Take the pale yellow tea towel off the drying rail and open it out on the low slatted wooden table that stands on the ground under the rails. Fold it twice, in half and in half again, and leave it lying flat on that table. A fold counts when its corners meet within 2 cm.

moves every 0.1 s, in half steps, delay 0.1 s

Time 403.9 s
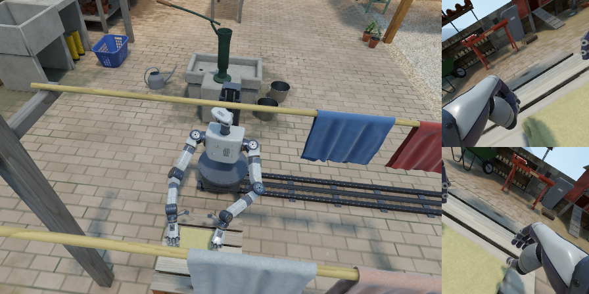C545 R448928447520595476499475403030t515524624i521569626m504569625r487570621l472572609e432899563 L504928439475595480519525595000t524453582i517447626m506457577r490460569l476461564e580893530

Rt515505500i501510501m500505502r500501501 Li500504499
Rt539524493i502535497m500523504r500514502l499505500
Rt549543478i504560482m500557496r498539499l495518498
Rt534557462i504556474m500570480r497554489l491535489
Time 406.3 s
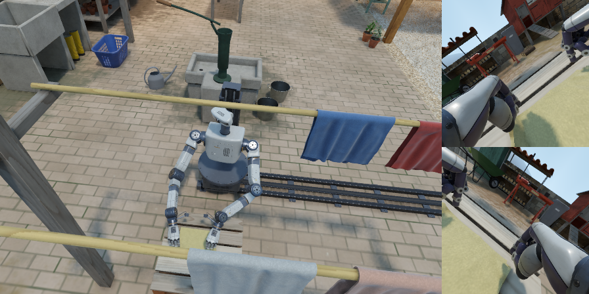C545 R448940445516589458515456411000t521544580i517547624m506544575r490540566l478538560e432907568 L495940442478590462529544585000t521455581i517452625m506456574r490460566l478461560e578903534

R498528496484492506500 L480528511484506496500
R500524498488494504500 L484524506488504498500
R500514498492496502500 L490516504492504498500
hold
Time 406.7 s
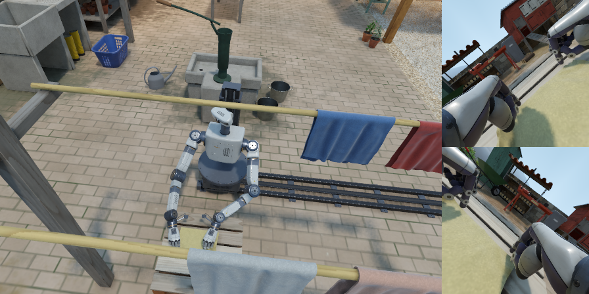C545 R447946444515585450522448417000t521544580i517548625m506543575r490540566l478538560e435910568 L491945444479586453534552579000t521455581i517452625m506456574r490460566l478461560e575909537

hold
hold
R502502502 L500502500
R502506504 L500506500500498502500
R500510508500500502500 L500512502
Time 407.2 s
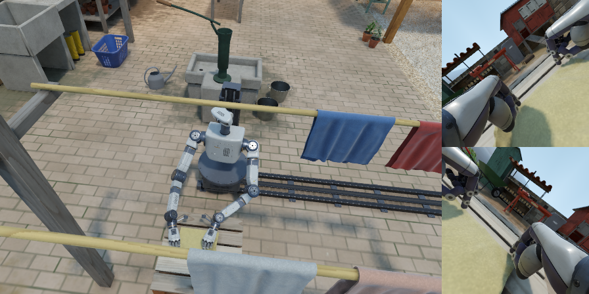C545 R447947444515585449523447419000t521544580i517548625m506543575r490540566l478538560e435911568 L490946444479585452535553577000t521455581i517452625m506456574r490460566l478461560e574909538

R498510508 L500516502
R498508504 L500512500
L500510498
R500500500
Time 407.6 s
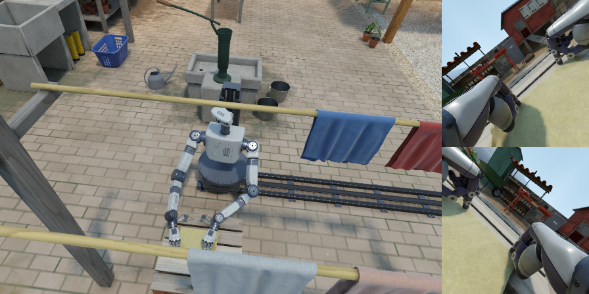C545 R447949445515585449524447419000t521544580i517548625m506543575r490540566l478538560e435912570 L490948445478585452534553578000t521455581i517452625m506456574r490460566l478461560e573911539

L500506500
R500502500 L500504500
L500506500
L500506498
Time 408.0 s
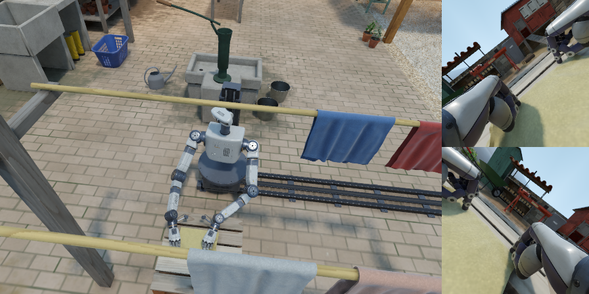C545 R447949445515585449524447419000t521544580i518548625m506543575r490540566l478538560e435912569 L490949444478585452534553578000t521455581i517452625m506456574r490460566l478461560e573911539

R500502500
hold
R500504500
hold
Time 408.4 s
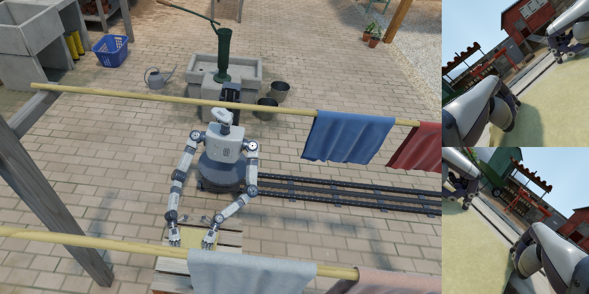C545 R447949445515585449524447419000t521544580i517548625m506543575r490540566l478538560e435912569 L490949444478585452534553578000t521455581i517452625m506456574r490460566l478461560e573911539

hold
R500502498
hold
hold
Ri499500500
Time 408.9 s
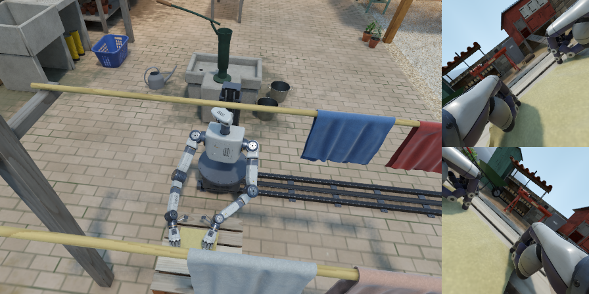C545 R447949445515585449524447419000t521544580i517548625m506543575r490540566l478538560e435912569 L490949444478585452534553578000t521455581i517452625m506456574r490460566l478461560e573911539

R500504500 L500502500
R500506500 L500498500
L500496500
L500496500
L502498500
L504500498
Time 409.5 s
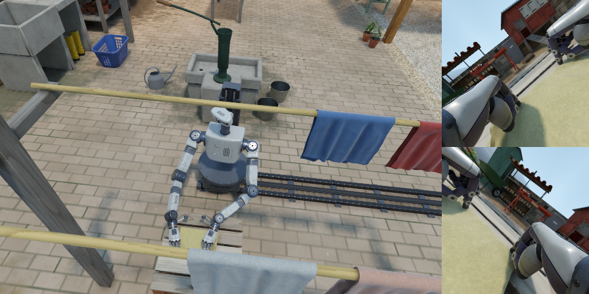C545 R447949445515585449524447419000t521544580i517548625m506543575r490540566l478538560e436912569 L490949444478585452534553578000t521455581i517452625m506456574r490460566l478461560e573911539

L506500498
L508500498
L510500500
Ri500499500 L510502500
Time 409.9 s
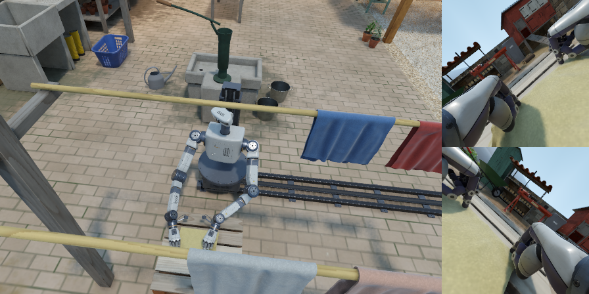C545 R447949445515585449524447419000t521544580i517548625m506543575r490540566l478538560e436912569 L491948444478585452534553578000t521455581i517452625m506456574r490460566l478461560e574911539

L510502500
L508500498
L506500498
hold
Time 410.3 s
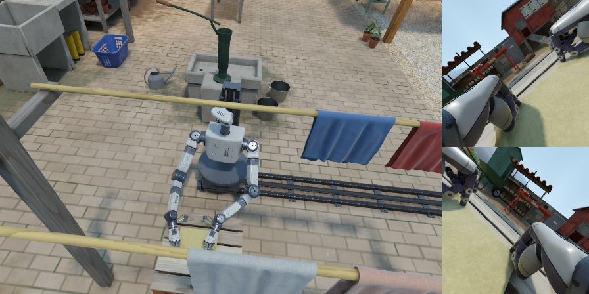C545 R447949445515585449524447419000t521544580i517548625m506544575r490540566l478538560e436912569 L493949444478585452534553578000t521455581i517452625m506456574r490460566l478461560e576911539

hold
hold
R500506502 L500504500
R500508502 L500508500
hold
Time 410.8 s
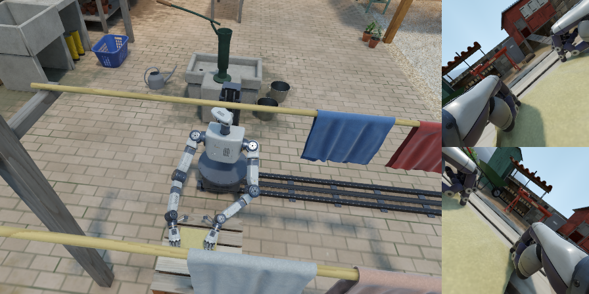C545 R447949445515585449524447419000t521544580i517548625m506544575r490540566l478538560e436912569 L493949444478585452534553578000t521455581i517452625m506456574r490460566l478461560e576911539

L500506500
L502504500
L506504500
L508502500
L510504500
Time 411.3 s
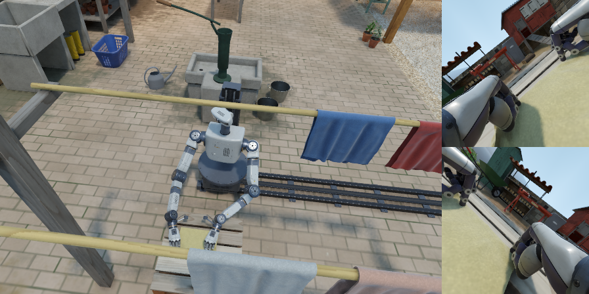C545 R447949445515585449524447419000t521544580i517548625m506544575r490540566l478538560e436912569 L494949444478585452534553578000t521455581i517452625m506456574r490460566l478461560e576912539

L510502498
L510502498
L512502498i500502499
L510504498
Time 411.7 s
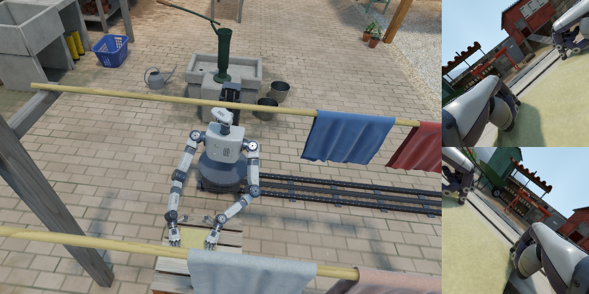C545 R447949445515584449524447419000t521544580i517548625m506544575r490540566l478538560e436912569 L495949444478585452534553578000t521455581i517451625m506456574r490460566l478461560e577912539

hold
Li500502500
Li500501500
hold
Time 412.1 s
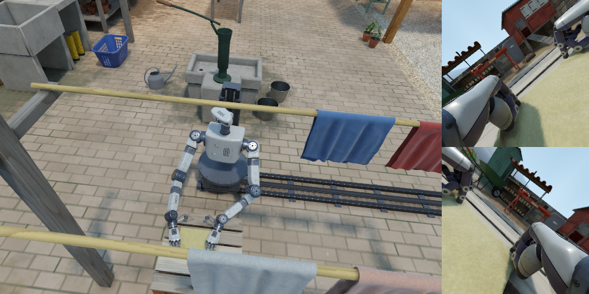C545 R447949445515584449524447419000t521544580i517548625m506544575r490540566l478538560e436912569 L497949444478585452534553578000t521455581i517452625m506456574r490460566l478461560e578912539

Ri500498499
L502504500
L504504500
Ri500497499 L506504498
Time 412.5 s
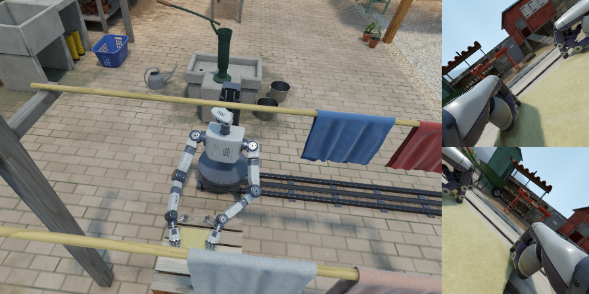C545 R447950445515585449524447419000t521544580i517549625m506544575r490540566l478538560e436912569 L497949444478585452534553578000t521455581i517452625m506456574r490460566l478461560e578912539

Ri501496498 L508504498
Ri501495498 L510504498
L510504498
Ri501495498 L510504498
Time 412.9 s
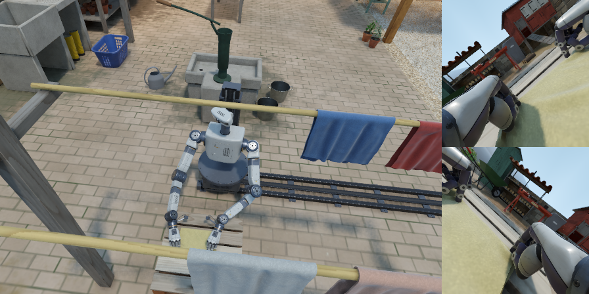C545 R447949445515584449524447419000t521544580i517548624m506543575r490540566l478538560e436912569 L498949444478585452534553577000t521455581i517452625m506456574r490460566l478461560e579912539

Ri501494497 L510504498
Ri501493497 L510504498
Ri501493497 L510504498
Ri501493497 L508504498
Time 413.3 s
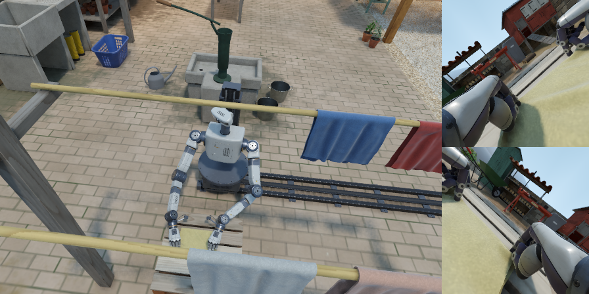C545 R447949445515584449524446419000t521544580i518545623m506543575r490540566l478538560e436912569 L499949443478585452534553577000t521455581i517452625m506456574r490460566l478461560e581912539

Ri501492497 L506504498
Ri501493497
Ri501493497
hold
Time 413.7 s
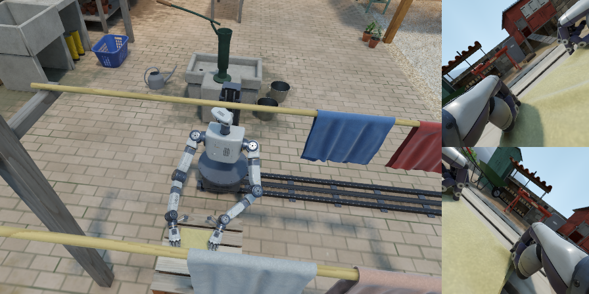C545 R447949445515584448523446419000t521544580i519541622m506544575r490540566l478538560e436912569 L500949443478585452534553578000t521455581i517452625m506456574r490460566l478461560e581912539

Ri501495497
Ri501495497 L500500500
Ri501495497 L500486500
R498504502i501495498 L502470498
R498490502 L502454498
R498470502506502500500i501496498 L506448498504498502500e520468483
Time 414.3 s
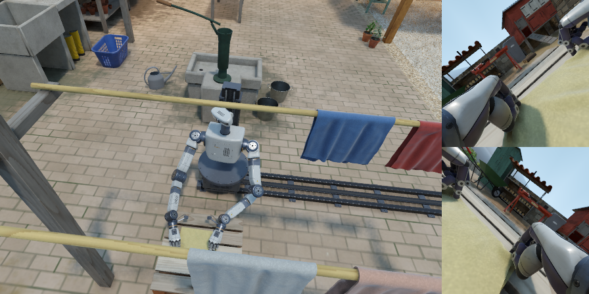C545 R447949444515585449523447419000t521544580i519539621m506543575r490540566l478538560e436912569 L501947443478585452534553578000t521455581i517453624m506456574r490460566l478461560e582911539

R494450502514508494500i501495497 L514444500514494504500i500499500
R484436506522516489500i499504502 L526442497522490507500
R472436513528522485500i499506503 L538446499530488507500i500499500
R463440519532524485500i499505503 L546452499532486509500
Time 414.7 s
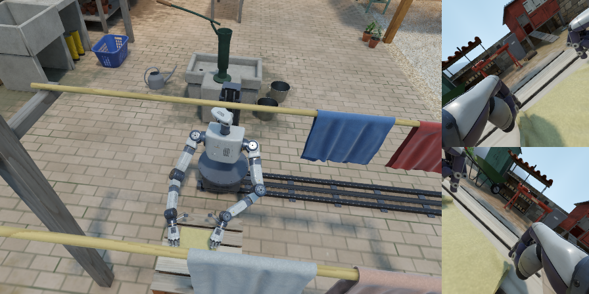C545 R447943445515587453520451415000t521544580i519536619m506544575r490540566l478538560e431909569 L502938443478587455531550581000t521456581i517453624m506456574r490460566l478461560e586904536

R459440521532524485500i499504502 L552454499534486509500
R465446519528520487500i499504502 L546460501530488507500i500498501
R476466513518512491500 L530474501
Ri500502501 L510488502508498502500
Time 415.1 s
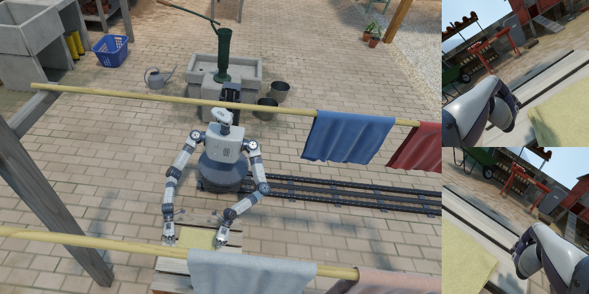C545 R439931450518594470501469405000t521544580i518546624m506544575r490540566l478538560e426903569 L512929443476593474520531593000t521456580i518454624m506456574r490460566l478461560e592896533

L500500500
hold
hold
hold
